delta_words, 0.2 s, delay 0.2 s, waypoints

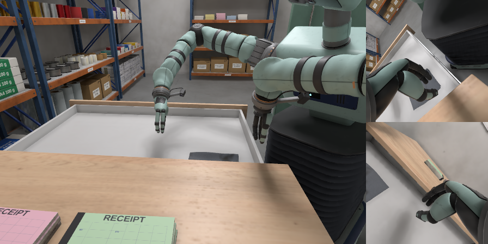R -74 345 716, -2 97 -25, -8 -25 -96, 22, tips 13 22 104, 18 57 105, 3 57 105. L 224 306 575, -2 97 -23, -8 -23 -97, 23, tips 13 -22 104, 18 -57 105, 4 -57 105. Camera 993, 0 41 91, 100 0 0

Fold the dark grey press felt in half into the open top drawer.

R left 37 up 36 near 7 tipnear 3 open 1t500499500m500500500 L right 14 up 39 near 65 tipnear 1 tipright 1 open 1t500500500i500500500m500500500
